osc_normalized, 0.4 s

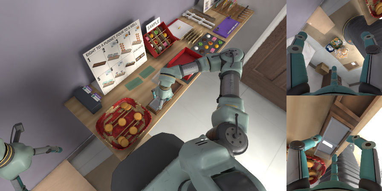R 391 -316 47, -1 0 -100, -98 -18 1, 71, tips 0 -45 147, 36 22 147, -36 22 147. L 378 303 294, 0 0 -100, 0 -100 0, 142, tips 0 82 147, 71 -41 147, -71 -41 147. Base. Camera 109 100 873, 38 -37 -85, -63 -77 5

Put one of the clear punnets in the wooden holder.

[0.001, 0.001, -0.015, 0.000, 0.000, 0.000, -0.03, 0.000, -0.026, 0.001, 0.006, 0.010, 0.002, -0.005, 0.012, -0.002, 0.000, 0.000, 0.000, 0.000, 0.000, 0.000, -1.00, 0.000, 0.000, 0.000, 0.000, 0.000, 0.000, 0.000, 0.000, 0.000, 0.000, 0.000, 0.000]
